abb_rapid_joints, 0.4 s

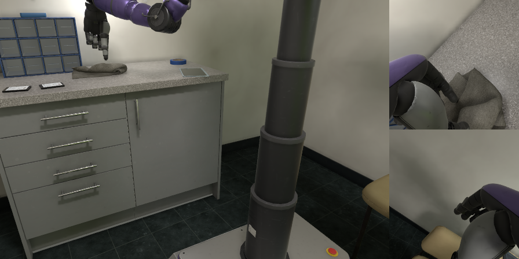R joints 70 5 -66 109 34 -114 77, 660 78 1328, 0 0 -100, 100 0 0, 168, tips 26 -18 216, 37 182 218, 7 183 219, -22 184 213, -49 181 180. L joints -26 24 127 78 21 -97 -37, -372 1010 1016, -6 -30 -95, -16 -94 31, 32, tips 26 -41 217, 27 -123 219, 11 -76 129, -17 -70 116, -37 -68 105. Torso joints 758. Camera -663 -636 1231, 43 82 -39, 89 -46 0
T_ROB_R: MoveAbsJ [69.5,5.2,-65.8,108.8,34.1,-114.3,77.3], vmax, fine, tool0;
T_ROB_R: g_MoveTo 168.0;
T_ROB_R: Set_thumb [26.2,-18.5,216.2];
T_ROB_R: Set_index [36.9,182.4,218.3];
T_ROB_R: Set_middle [6.9,183.1,219.3];
T_ROB_R: Set_ring [-21.9,183.8,212.8];
T_ROB_R: Set_little [-49.1,180.7,180.0];
T_ROB_L: MoveAbsJ [-25.8,24.1,127.0,77.6,20.6,-96.7,-37.4], vmax, fine, tool0;
T_ROB_L: g_MoveTo 32.1;
T_ROB_L: Set_thumb [26.0,-41.2,217.3];
T_ROB_L: Set_index [26.7,-123.1,219.3];
T_ROB_L: Set_middle [11.1,-75.9,129.5];
T_ROB_L: Set_ring [-17.2,-70.3,115.7];
T_ROB_L: Set_little [-37.5,-68.4,104.5];
Set_torso [758.3];

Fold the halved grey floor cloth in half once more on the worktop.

T_ROB_L: MoveAbsJ [-25.7,24.0,126.9,77.5,20.6,-96.4,-37.5], vmax, fine, tool0;
T_ROB_L: g_MoveTo 31.8;
T_ROB_L: Set_thumb [26.0,-41.5,217.5];
T_ROB_L: Set_index [26.5,-122.5,219.2];
T_ROB_L: Set_middle [11.0,-76.2,129.8];
T_ROB_L: Set_ring [-17.3,-69.8,115.7];
T_ROB_L: Set_little [-37.1,-68.4,104.6];
